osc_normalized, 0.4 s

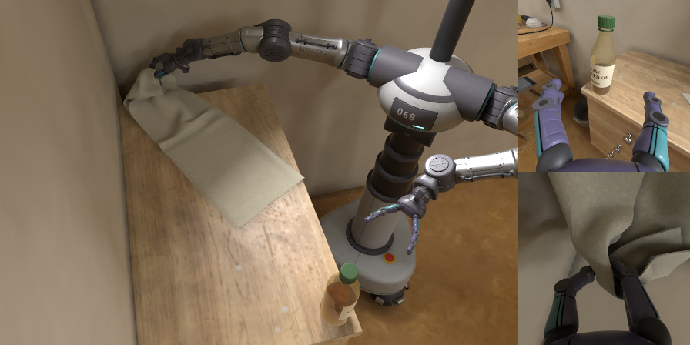R 279 -718 960, 37 -77 -52, 69 61 -40, 0, tips 0 -9 95, 8 -2 97, -8 -1 96. L 479 73 1023, 93 -23 -27, -24 -97 0, 83, tips 0 50 96, 8 -49 96, -8 -49 97. Camera 1003 78 1790, -54 -32 -78, -51 86 0

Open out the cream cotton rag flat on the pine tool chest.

[-0.026, -0.056, -0.096, -0.104, -0.044, -0.028, 1.00, 0.000, 0.000, 0.000, 0.000, 0.000, 0.000, 0.000, 0.000, 0.000, 0.000, 0.000, 0.000, 0.000, 0.000, 0.000, -1.00, 0.000, 0.000, 0.000, 0.000, 0.000, 0.000, 0.000, 0.000, 0.000]
